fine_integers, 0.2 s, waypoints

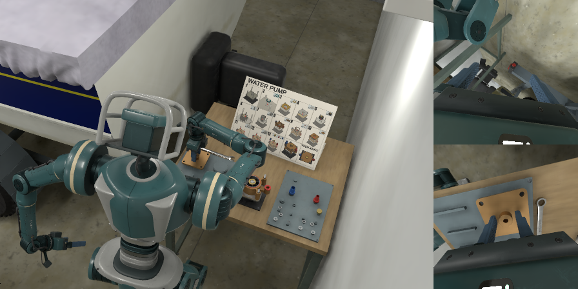R 489 -30 842, 0 0 -100, 100 -8 0, 40. L 82 390 557, 61 -46 -64, 18 87 -46, 110. Base. Camera -761 -391 2283, 67 15 -72, 27 -96 6
48902,-2973,84214,23042,21325,13,3955,8249,39043,55677,69,23629,-6588,11000,0,0,0

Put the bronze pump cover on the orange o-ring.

48895,-3021,84219,23135,21295,-16,0,8289,39050,55616,69,23628,-6589,11000,10,52,2
